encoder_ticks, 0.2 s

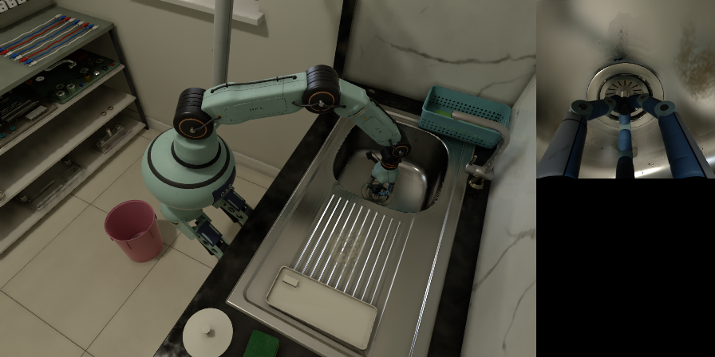R joints -27 59 66 -7 45 1, 524 290 660, 0 0 -100, 87 50 0, 9, tips 0 -14 146, 11 5 146, -10 5 146. Torso joints 183. Base. Camera 548 -624 1714, -31 56 -77, 88 47 -1
1744,2720,2804,1973,2561,2060,9,0,-14,146,11,5,146,-10,5,146,183,0,0,2048

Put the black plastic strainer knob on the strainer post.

1744,2722,2803,1973,2561,2060,14,0,-17,146,13,7,146,-14,6,146,182,0,0,2048
